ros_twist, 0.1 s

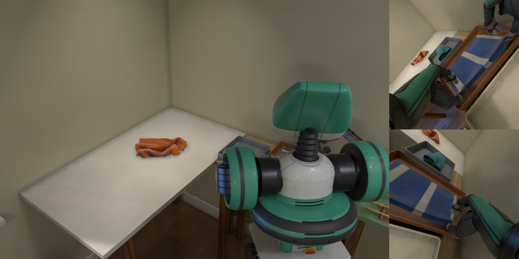R 596 -290 71, 6 4 -100, 77 63 7, 28, tips 15 25 125, 24 68 126, 6 69 126, -10 40 66, -21 39 60. L 437 -146 68, 6 3 -100, -88 -47 -7, 29, tips 15 -25 124, 24 -68 126, 6 -69 125, -10 -40 66, -21 -40 59. Base. Camera -786 404 1072, 85 -7 -51, -8 -100 0

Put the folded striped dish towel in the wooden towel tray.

right_twist: {linear: {x: -0.006, y: -0.008, z: 0.023}, angular: {x: 0.00, y: 0.00, z: 0.00}}
right_gripper: {position: 0.028}
right_thumb: {thumb_x: 0.000, thumb_y: 0.000, thumb_z: 0.000}
right_index: {index_x: 0.000, index_y: 0.000, index_z: 0.000}
right_middle: {middle_x: 0.000, middle_y: 0.000, middle_z: 0.000}
right_ring: {ring_x: 0.000, ring_y: 0.000, ring_z: 0.000}
right_little: {little_x: 0.000, little_y: 0.000, little_z: 0.000}
left_twist: {linear: {x: -0.003, y: -0.010, z: 0.019}, angular: {x: 0.00, y: 0.00, z: 0.00}}
left_gripper: {position: 0.029}
left_thumb: {thumb_x: 0.000, thumb_y: 0.000, thumb_z: 0.000}
left_index: {index_x: 0.000, index_y: 0.000, index_z: 0.000}
left_middle: {middle_x: 0.000, middle_y: 0.000, middle_z: 0.000}
left_ring: {ring_x: 0.000, ring_y: 0.000, ring_z: 0.000}
left_little: {little_x: 0.000, little_y: 0.000, little_z: 0.000}
cmd_vel: {linear: {x: 0.000, y: 0.000}, angular: {z: 0.00}}
